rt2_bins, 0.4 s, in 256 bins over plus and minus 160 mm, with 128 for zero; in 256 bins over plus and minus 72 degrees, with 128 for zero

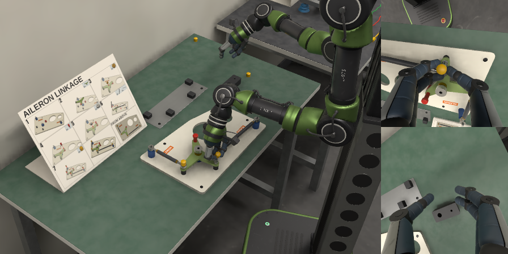R 436 -364 117, 38 -15 -91, -66 -73 -15, 40, tips 0 -29 145, 12 28 147, -12 28 146. L 371 186 76, -5 -14 -99, 38 91 -14, 4, tips 0 10 143, 12 -16 147, -12 -7 139. Base. Camera 196 1390 1270, 16 -73 -66, -97 -24 2

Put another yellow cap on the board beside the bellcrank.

0 130 129 127 128 128 128 173 128 128 128 128 128 128 128 128 128 130 127 147 127 126 127 255 128 128 128 128 128 128 128 128 128 128 128 128
